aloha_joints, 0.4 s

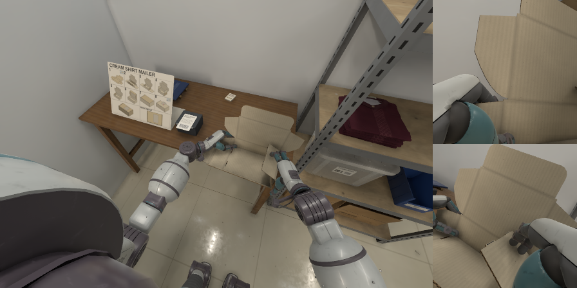R joints -2 31 -24 126 6 -45 31, 500 -99 81, 31 25 -92, 91 20 36, 119, tips 22 -23 147, 31 143 143, 5 142 148. L joints 10 13 -3 83 102 -42 -53, 640 110 19, 28 -80 -53, -82 9 -57, 0, tips 26 -54 150, 29 -75 154, 7 -66 151. Torso joints 565. Base. Camera 99 23 756, 56 20 -80, 33 -94 0
[0.167, 0.226, -0.060, 1.457, 1.779, -0.733, -0.933, 0.00, 0.026, -0.054, 0.150, 0.029, -0.075, 0.154, 0.007, -0.066, 0.151, -0.029, 0.542, -0.417, 2.193, 0.113, -0.789, 0.550, 1.00, 0.022, -0.023, 0.147, 0.031, 0.143, 0.143, 0.005, 0.142, 0.148, 0.565, 0.000, 0.000, 0.000]

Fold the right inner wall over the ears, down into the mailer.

[0.174, 0.222, -0.062, 1.442, 1.779, -0.734, -0.943, 0.00, 0.025, -0.075, 0.140, 0.029, -0.056, 0.146, 0.006, -0.062, 0.149, -0.083, 0.403, -0.372, 2.198, -0.040, -0.804, 0.618, 1.00, 0.022, -0.020, 0.148, 0.030, 0.137, 0.148, 0.006, 0.136, 0.151, 0.564, 0.000, 0.000, 0.000]
